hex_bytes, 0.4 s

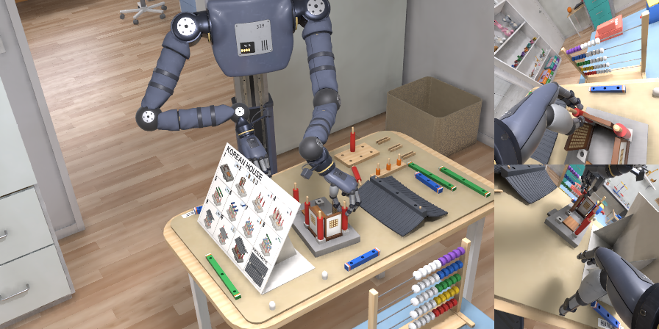R -56 1161 1726, 0 100 0, 44 0 -90, 96, tips 15 -12 123, 21 106 124, 4 106 125, -13 107 122, -28 104 102. L 198 1132 1440, 0 100 -4, -92 2 40, 12, tips 15 -34 124, 24 -60 125, 6 -61 125, -10 -42 57, -21 -42 52. Base. Camera 1263, -5 55 84, 100 9 0

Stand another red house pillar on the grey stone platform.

8008008008008008000008008008008008008008008008008008008008008008007F17FB81B800800800FFF80182C8108007F28098017E9810800800800800800800800800800
